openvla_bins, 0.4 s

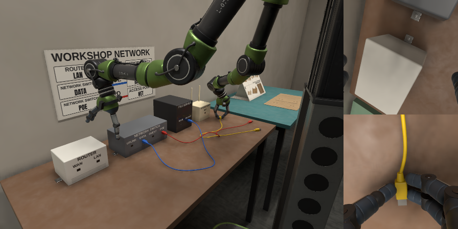R 334 14 1402, -5 92 39, -100 -7 3, 10, tips 0 -14 144, 12 14 146, -12 14 146. L -279 52 834, -31 83 47, 84 47 -27, 126, tips 0 75 145, 12 -74 147, -12 -74 147. Base. Camera 514, 0 -94 -35

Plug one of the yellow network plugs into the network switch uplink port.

129 111 117 129 128 124 0 128 128 128 128 128 128 128 128 128 128 128 128 128 128 128 255 128 128 128 128 128 128 128 128 128 128 128 128
